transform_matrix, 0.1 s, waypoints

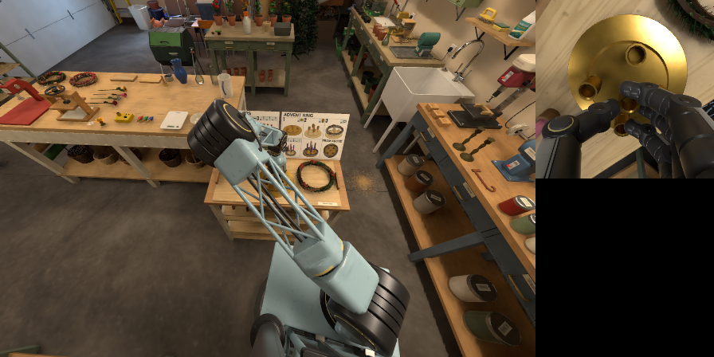R 628 330 102, -1 0 -100, -58 -82 0, 20, tips 0 -17 174, 30 2 171, 0 26 179, -30 11 175. Camera 10 221 965, 55 13 -83, 23 -97 0
matrix: 0.815 -0.579 -0.005 0.628 -0.579 -0.815 0.004 0.330 -0.006 0.000 -1.000 0.102; gripper: 0.020; thumb: 0.000 -0.017 0.174; index: 0.030 0.002 0.171; middle: 0.000 0.026 0.179; ring: -0.030 0.011 0.175

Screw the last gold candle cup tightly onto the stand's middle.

matrix: 0.775 -0.633 0.003 0.628 -0.633 -0.775 0.001 0.326 0.002 -0.003 -1.000 0.103; gripper: 0.004; thumb: 0.000 -0.001 0.168; index: 0.030 0.010 0.175; middle: 0.000 0.008 0.174
